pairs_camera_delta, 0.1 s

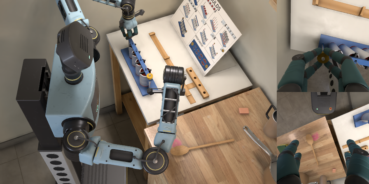R 123 58 1475, -1 53 85, -1 -85 53, 112, tips 19 -66 131, 19 66 131, -19 66 131, -19 -66 131. L -48 -291 1843, -1 53 85, 57 70 -43, 2, tips 19 9 130, 19 -9 131, -19 -9 130, -19 11 131. Base. Camera 1550, 0 -53 -85

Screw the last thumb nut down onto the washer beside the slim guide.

R: position x=+0 y=+0 z=+0 rotation rx=+0.1 ry=+0.1 rz=+0.0 | L: position x=-1 y=+0 z=+0 rotation rx=-0.2 ry=+20.3 rz=+32.7 grip=-2 thumb thumb_x=-1 thumb_y=-2 thumb_z=-1 index index_x=+0 index_y=+3 index_z=-1 middle middle_x=+0 middle_y=+2 middle_z=+0 ring ring_x=+0 ring_y=-3 ring_z=-2 | base forward=+0 left=+0 turn_left=+0.0
